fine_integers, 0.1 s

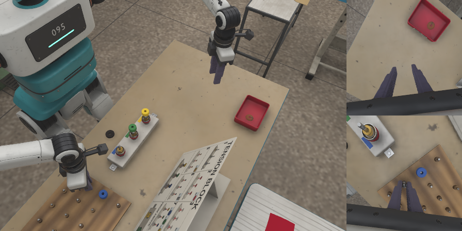R 408 -242 28, 0 0 -100, 75 -66 0, 13. L 534 338 130, 0 0 -100, 73 -68 0, 44. Base. Camera 801 -361 915, -30 48 -83, 82 58 3
40802,-24208,2786,28644,12898,-5,1346,53424,33815,12958,-28772,-12593,-12,4389,0,0,0

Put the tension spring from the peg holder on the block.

40802,-24209,3286,28646,12898,0,1013,53431,33794,12976,-28772,-12594,-8,4389,3,2,1
